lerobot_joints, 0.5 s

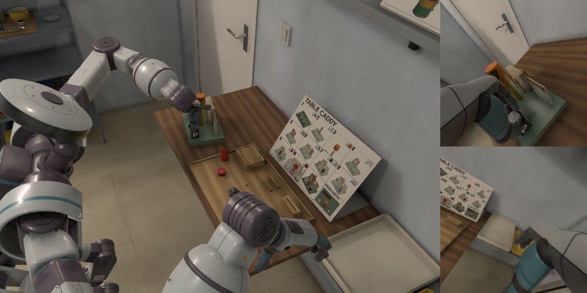R joints 112 75 -38 105 79 -95 24, 675 -497 337, 0 0 -100, 100 0 0, 119, tips 21 -14 152, 30 130 154, 6 130 155. L joints 142 64 -106 126 66 -109 128, 636 359 89, 0 0 -100, -34 -94 0, 24, tips 21 -36 153, 34 -80 155, 9 -81 154. Torso joints 285. Camera 386 -908 1122, 21 71 -67, 96 -28 0
{"right_j1.pos": 111.6, "right_j2.pos": 74.8, "right_j3.pos": -37.7, "right_j4.pos": 105.5, "right_j5.pos": 79.1, "right_j6.pos": -95.0, "right_j7.pos": 24.4, "right_grip.pos": 100, "right_thumb_x.pos": 21.4, "right_thumb_y.pos": -13.6, "right_thumb_z.pos": 151.9, "right_index_x.pos": 29.9, "right_index_y.pos": 129.6, "right_index_z.pos": 153.6, "right_middle_x.pos": 5.8, "right_middle_y.pos": 130.3, "right_middle_z.pos": 154.5, "left_j1.pos": 141.9, "left_j2.pos": 63.7, "left_j3.pos": -105.9, "left_j4.pos": 126.1, "left_j5.pos": 66.4, "left_j6.pos": -108.9, "left_j7.pos": 127.9, "left_grip.pos": 20, "left_thumb_x.pos": 21.4, "left_thumb_y.pos": -36.0, "left_thumb_z.pos": 153.2, "left_index_x.pos": 33.6, "left_index_y.pos": -79.9, "left_index_z.pos": 154.7, "left_middle_x.pos": 9.0, "left_middle_y.pos": -80.9, "left_middle_z.pos": 154.5, "t1.pos": 285.0}

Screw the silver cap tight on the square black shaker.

{"right_j1.pos": 111.8, "right_j2.pos": 74.8, "right_j3.pos": -37.6, "right_j4.pos": 105.5, "right_j5.pos": 79.2, "right_j6.pos": -95.3, "right_j7.pos": 24.5, "right_grip.pos": 100, "right_thumb_x.pos": 21.3, "right_thumb_y.pos": -13.4, "right_thumb_z.pos": 152.0, "right_index_x.pos": 30.0, "right_index_y.pos": 129.5, "right_index_z.pos": 153.6, "right_middle_x.pos": 5.7, "right_middle_y.pos": 130.2, "right_middle_z.pos": 154.5, "left_j1.pos": 144.1, "left_j2.pos": 68.5, "left_j3.pos": -107.5, "left_j4.pos": 129.9, "left_j5.pos": 60.5, "left_j6.pos": -99.9, "left_j7.pos": 111.5, "left_grip.pos": 7, "left_thumb_x.pos": 22.1, "left_thumb_y.pos": -47.4, "left_thumb_z.pos": 150.4, "left_index_x.pos": 33.1, "left_index_y.pos": -75.3, "left_index_z.pos": 153.0, "left_middle_x.pos": 9.1, "left_middle_y.pos": -76.2, "left_middle_z.pos": 152.8, "t1.pos": 283.5}
